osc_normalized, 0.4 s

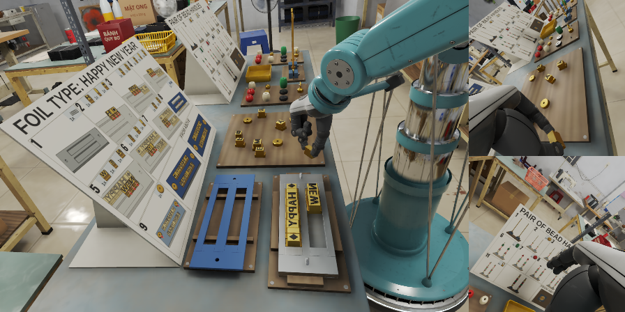R 464 -89 320, 0 0 -100, 100 0 0, 96, tips 15 -12 123, 21 106 124, 4 106 125. L 258 331 49, 0 0 -100, -77 64 0, 6, tips 15 -32 124, 16 -61 125, 7 -45 64. Base. Camera 170 821 379, 38 -73 -56, -92 -38 -13

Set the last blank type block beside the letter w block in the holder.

[0.000, 0.000, 0.000, 0.000, 0.000, 0.000, -1.00, 0.000, 0.000, 0.000, 0.000, 0.000, 0.000, 0.000, 0.000, 0.000, -0.003, 0.018, -0.001, 0.000, 0.000, 0.051, 1.00, 0.000, 0.000, 0.000, 0.000, 0.000, 0.000, 0.000, 0.000, 0.000, 0.000, 0.000, 0.000]
